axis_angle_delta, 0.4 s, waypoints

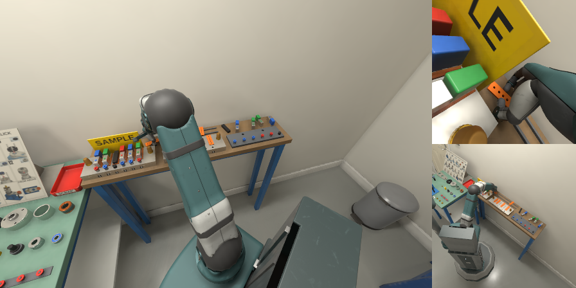R 632 -194 2, 0 -3 -100, 95 -30 1, 10, tips 17 29 107, 18 64 107, 6 44 66. Base. Head -53 44. Camera -10 107 600, 43 -57 -69, -80 -60 0

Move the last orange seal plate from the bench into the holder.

position: -1.5 -2.2 2.1; rotation: -0.42 0.55 0.72 13.9; gripper: 0.0; thumb: 0.0 0.5 -0.4; index: 0.1 -0.7 -0.3; middle: 0.0 0.1 -0.3
base: 0.0 0.0 0.0
head: 0.7 -0.3
